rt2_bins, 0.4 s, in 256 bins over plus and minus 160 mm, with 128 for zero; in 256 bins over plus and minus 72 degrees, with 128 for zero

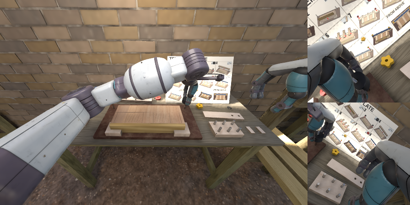R 612 -331 214, 0 0 -100, 99 14 0, 59, tips 22 18 153, 30 97 154, 5 98 154. L 763 -103 90, 0 0 -100, -99 10 0, 40, tips 21 -26 153, 30 -86 154, 6 -87 154. Camera 264 13 423, 79 12 -60, 15 -99 0

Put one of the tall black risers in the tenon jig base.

0 128 128 128 128 128 128 128 128 128 128 128 128 128 128 128 128 128 128 120 128 128 128 202 128 128 128 128 128 128 128 128 128
